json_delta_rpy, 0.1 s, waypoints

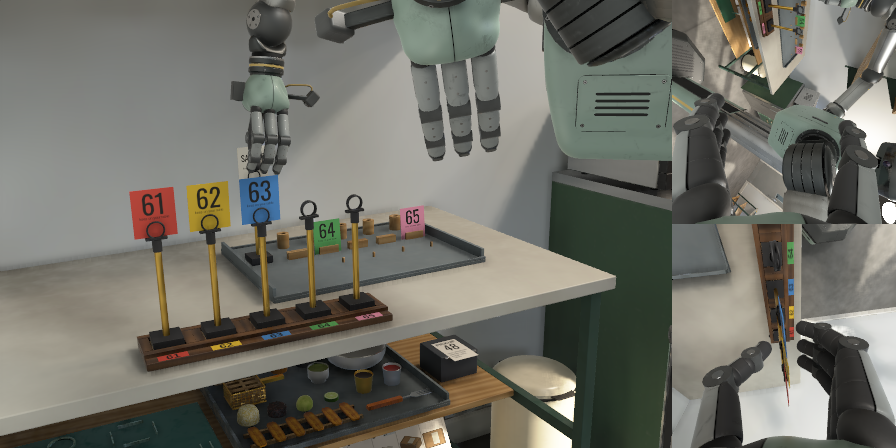R 602 -76 313, 5 18 -98, -68 73 10, 29, tips 0 -24 145, 23 22 147, 0 23 146, -23 23 146. L 206 367 495, 11 -88 -47, 24 -44 87, 126, tips 0 76 145, 23 -74 147, 0 -74 147, -23 -74 147. Base. Camera 101 1000 527, 31 -91 -27, -95 -31 -3

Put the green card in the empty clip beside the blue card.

{"right": {"position": {"x": 14.2, "y": -36.8, "z": 7.8}, "rotation": {"roll": -0.1, "pitch": 0.2, "yaw": -0.1}, "grip": 0.24, "thumb": {"thumb_x": 0.0, "thumb_y": -0.4, "thumb_z": -0.1}, "index": {"index_x": 0.0, "index_y": 0.5, "index_z": -0.1}, "middle": {"middle_x": 0.0, "middle_y": -0.3, "middle_z": -0.1}, "ring": {"ring_x": 0.0, "ring_y": 0.3, "ring_z": -0.1}}, "left": {"position": {"x": 0.3, "y": 0.2, "z": -0.1}, "rotation": {"roll": 0.8, "pitch": 0.0, "yaw": 0.2}, "index": {"index_x": 0.0, "index_y": -0.1, "index_z": 0.0}, "middle": {"middle_x": 0.0, "middle_y": -0.1, "middle_z": 0.0}, "ring": {"ring_x": 0.0, "ring_y": -0.1, "ring_z": 0.0}}, "base": {"forward": 0.0, "left": -0.1, "turn_left": 0.0}}
